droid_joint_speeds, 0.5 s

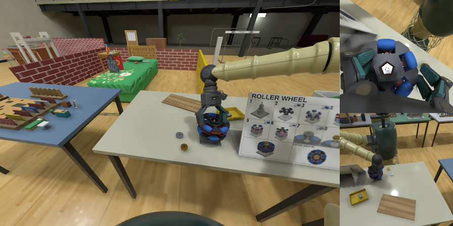R joints 137 41 47 113 -40 -93 41, 552 -210 121, -50 -8 -86, -16 99 0, 108. Torso joints 429. Base. Camera 137 -1 492, 80 -1 -60, -1 -100 0

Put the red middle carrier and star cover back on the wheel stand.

[-0.07, 0.01, -0.01, 0.03, -0.06, 0.06, 0.00, 0.21, 0.002, 0.000, 0.000, 0.000]
